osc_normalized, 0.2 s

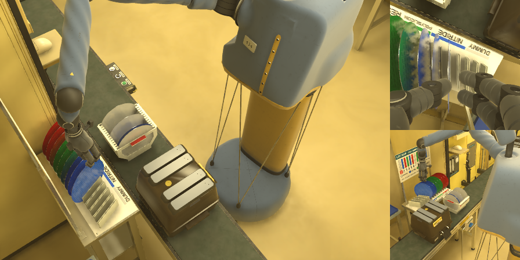R 851 -267 348, -2 6 -100, -15 99 7, 8, tips 0 -16 177, 15 15 178, -15 15 178. Base. Camera 1188 582 1811, -41 -36 -84, -68 73 2

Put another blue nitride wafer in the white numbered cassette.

[0.120, 0.023, -0.108, -0.006, -0.001, 0.047, 0.89, 0.000, 0.000, 0.000, 0.000, 0.000, 0.000, 0.000, 0.000, 0.000, 0.000, -0.001, -0.001]
